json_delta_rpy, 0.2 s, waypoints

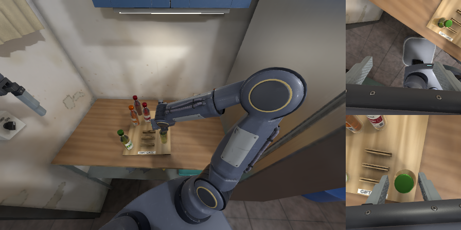R 420 -142 175, 42 -6 -91, -15 -99 0, 53. L 404 269 474, 0 0 -100, 0 -100 0, 110. Base. Head -25 48. Camera 44 -33 707, 60 -28 -74, -42 -91 0

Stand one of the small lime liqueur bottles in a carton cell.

{"right": {"position": {"x": -0.5, "y": -1.8, "z": 0.3}, "rotation": {"roll": -0.2, "pitch": -0.4, "yaw": 0.0}, "grip": 0.36}, "left": {"position": {"x": -0.1, "y": 0.1, "z": 0.0}, "rotation": {"roll": 0.0, "pitch": -0.1, "yaw": 0.0}}, "base": {"forward": 0.1, "left": 0.0, "turn_left": 0.0}}
